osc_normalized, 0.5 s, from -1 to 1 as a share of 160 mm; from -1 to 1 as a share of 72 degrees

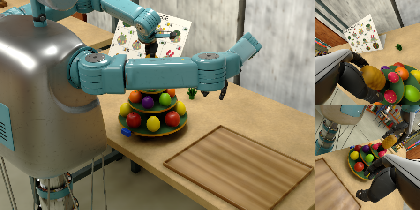R 483 -310 1082, -1 0 -100, -21 98 0, 42, tips 15 18 124, 21 75 126, 4 75 125. L 442 -55 1138, 0 0 -100, -68 -73 0, 76, tips 15 -1 125, 21 -92 126, 4 -92 126. Base. Camera -697 -1176 1897, 62 60 -51, 69 -73 -2

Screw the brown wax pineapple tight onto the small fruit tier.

[0.000, 0.000, 0.000, 0.000, 0.000, 0.000, 0.12, 0.000, 0.000, 0.000, 0.000, 0.000, 0.000, 0.000, 0.000, 0.000, 0.000, 0.000, 0.000, 0.000, 0.000, 0.000, -0.28, 0.001, -0.038, 0.000, -0.001, 0.048, 0.000, 0.000, 0.061, 0.000, 0.000, 0.000, 0.000]
